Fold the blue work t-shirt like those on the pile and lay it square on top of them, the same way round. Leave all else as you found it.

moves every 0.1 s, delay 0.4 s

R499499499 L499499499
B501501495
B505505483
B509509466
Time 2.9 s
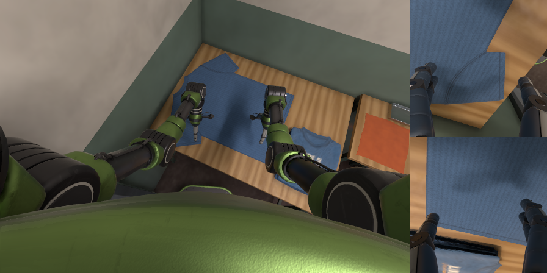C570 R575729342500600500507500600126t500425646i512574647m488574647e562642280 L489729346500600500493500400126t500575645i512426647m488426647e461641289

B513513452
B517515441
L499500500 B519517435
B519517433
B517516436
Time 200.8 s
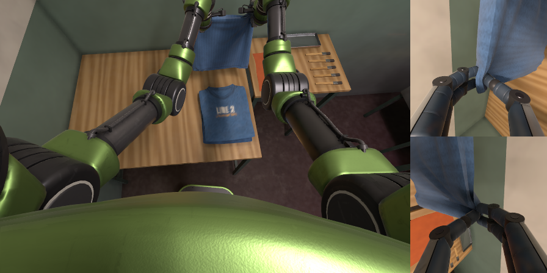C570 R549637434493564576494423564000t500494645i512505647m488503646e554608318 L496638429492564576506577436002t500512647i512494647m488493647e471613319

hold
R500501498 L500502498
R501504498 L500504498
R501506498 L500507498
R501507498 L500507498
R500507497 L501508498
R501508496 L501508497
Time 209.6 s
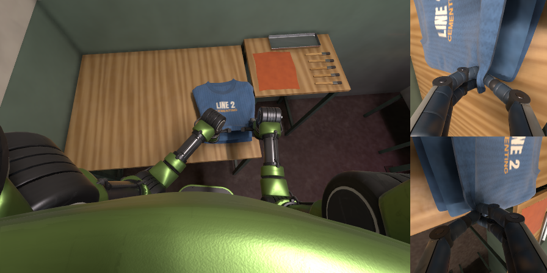C570 R560714341496583556494444583000t500494644i512505647m488503646e555651239 L506713337496583556506556417002t500512647i512494647m488493647e451651255

R497461513510502501500 L496463515510501501500
R496458515510501501500 L495460517510501501500
R496457517511501501500 L495457521510501501500
R495457519511501501500 L495456523511502501500
R495458521509502500500 L496457525509502500500
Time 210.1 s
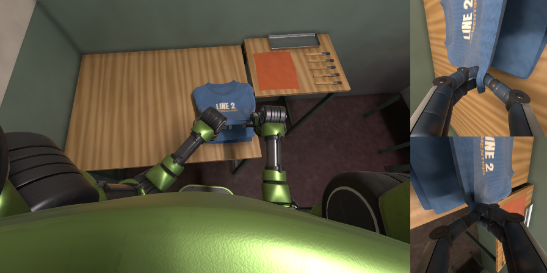C570 R559699345496575566495433575000t500494644i512505647m488503646e555651235 L505700342496575567504567426002t500512647i512494647m488493647e450651253

R494460524507502500500 L496459527507502500500
R493461528505502500500 L495460531505501500500
R493462531504502500500 L493462535504501501500
R493461535504502500500 L492462538504502500500
R493461537503502500500 L491463540504502500500
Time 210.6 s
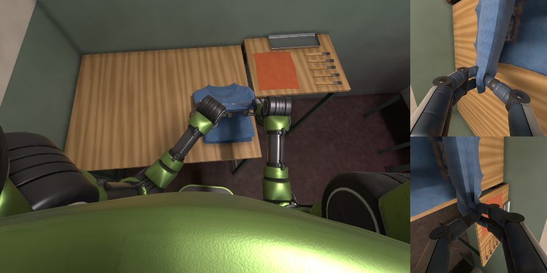C570 R557680355498564577498423564000t500494644i512505647m488503646e556651240 L504680353498564576502577436002t500512647i512494648m488493647e452651256

R492463537503502500500 L491465539503502500500
R491465535 L492467538503501501500
R490465534502501500500 L492467537502501501500
R491465534501502500500 L491467538501502500500
R492466534500502500500 L490467538500502500500
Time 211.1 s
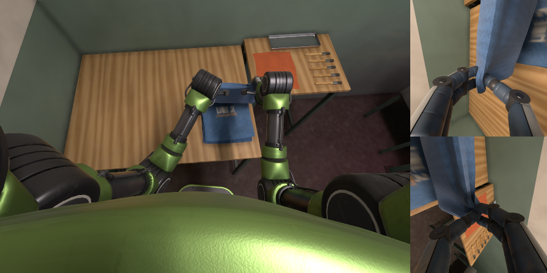C570 R554663371500560580500420560000t500494644i512505647m488503646e555650258 L500663370500560580500580440002t500512647i512493648m488493647e458648268

R492468533500502500500 L491469538500502500500
R492472532499502500500 L492472536
R492475531 L492476535499501500500
R492480531 L491481533499502500500
R491485529499501500500 L491486532499502500500
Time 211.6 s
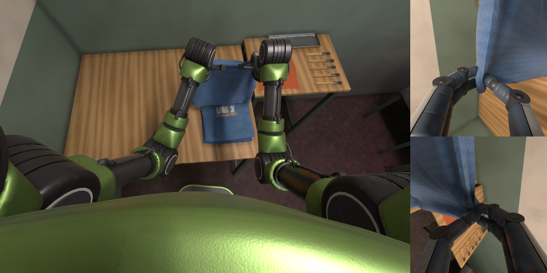C570 R550648387502559580501420559000t500494644i512505647m488503646e553643278 L497649388502559580498580441002t500512647i512493648m488493647e463642285

R491490528499502500500 L491490531
R490492527 L492492530499501500500
R492494526499501500500 L492493528
R493493526 L493493527498501500500
R493493524499501501500 L493494526
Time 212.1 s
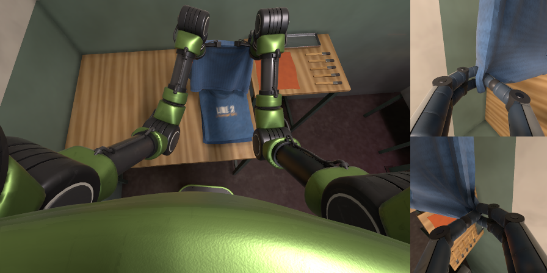C570 R547640401504561579503421561000t500494644i512505647m488503646e551635293 L493641404504561579497579439002t500512647i512493648m488493647e465634299

R493494522499501501500 L493495525499501500500
R493495520499501500500 L493496522499501500500
R494497519499500500500 L493496520
R494497517499500500500 L494497518499501500500
R494498515499500500500 L495498515
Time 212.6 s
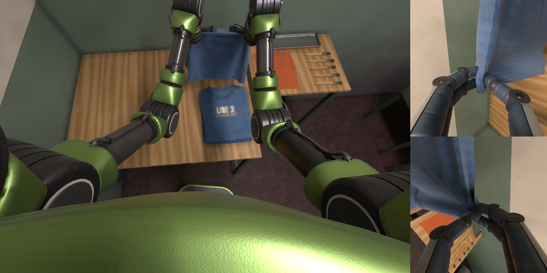C570 R543638413505563578504422562000t500494644i512505647m488503646e549626303 L490639417505563578496578437002t500512647i512493648m488493647e465626309

R496498509 L497498509
L498499503
R500498499
hold
hold
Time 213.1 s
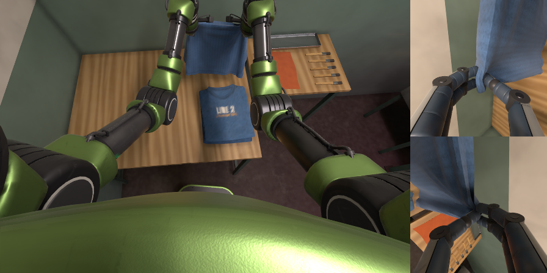C570 R541637421506564576504423564000t500494644i512505647m488503646e548619309 L488639425506564577495577436002t500512647i512493648m488493647e464620315

hold
hold
hold
B501501500
B504507502
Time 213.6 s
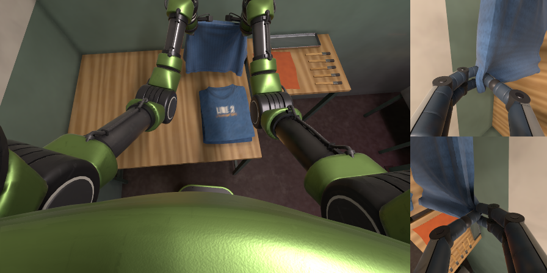C570 R541637422506564577504423564000t500494644i512505647m488503646e547619310 L487638426506564577495577436002t500512647i512493648m488493647e464620316

B508517506
L497500500499500500500 B514527509
B519536512
R492500502 B523545514
B526551516
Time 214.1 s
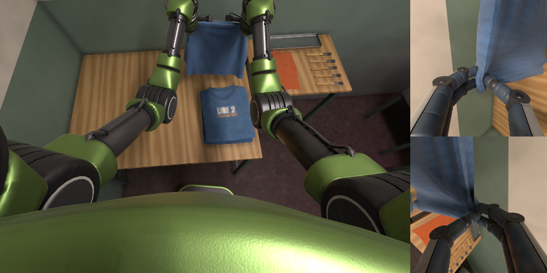C570 R540637422505564577505423564000t500494644i512505647m488503646e545619311 L487638426505564577495577436002t500512647i512493648m488493647e461620317

B528555518
B528557519
L501497496 B528558519
B528556518
B527552517
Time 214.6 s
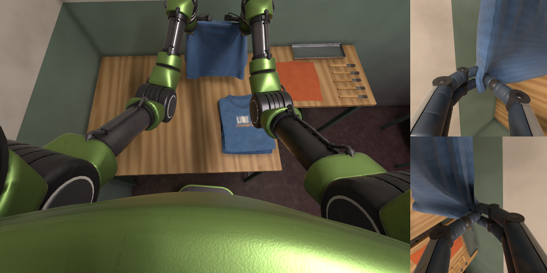C570 R540637422506564576504423564000t500494644i512505647m488503646e547619310 L487639426506565576495576435002t500512647i512493648m488493647e464619316

B524546515
B520539513
B515531510
B511521507
B506511504
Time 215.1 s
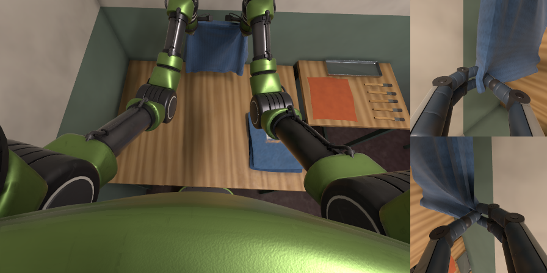C570 R541637421506564576504423564000t500494644i512505647m488503646e549619309 L488639425506565576495576435002t500512647i512493648m488493647e465619315

hold
hold
hold
hold
hold
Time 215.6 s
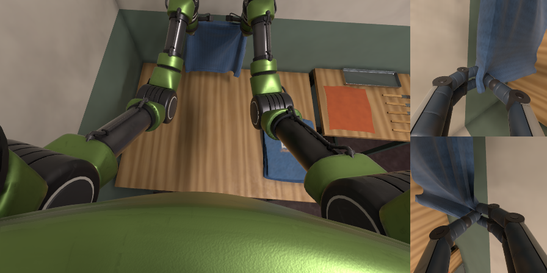C570 R542637421506564576504423564000t500494644i512505647m488503646e549620309 L488638425506565576495576436002t500512647i512493648m488493647e466620315

hold
hold
hold
hold
hold
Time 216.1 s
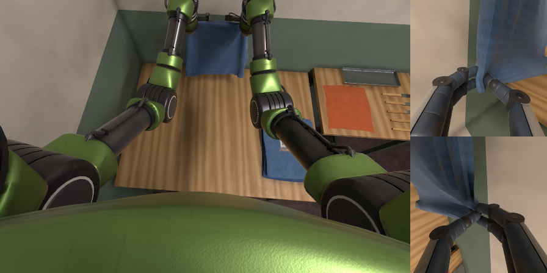C570 R541637422506564576504423564000t500494644i512505647m488503646e548619310 L487639426506565576495576436002t500512647i512493648m488493647e464619316

hold
hold
hold
hold
hold
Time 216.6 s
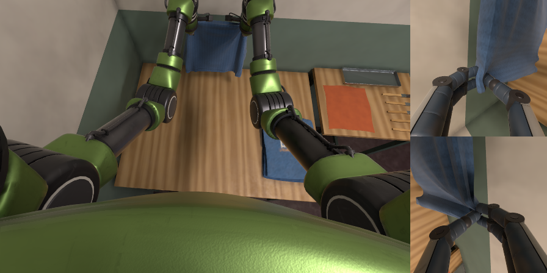C570 R540637422506564577504423564000t500494644i512505647m488503646e547619310 L487638426506565576495576436002t500512647i512493648m488493647e464619316

hold
hold
hold
hold
hold
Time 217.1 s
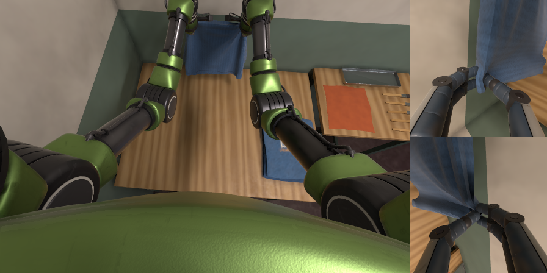C570 R541637422506564577504423564000t500494644i512505647m488503646e547619310 L487638426506565576495576436002t500512647i512493648m488493647e464619316

hold
hold
hold
hold
hold
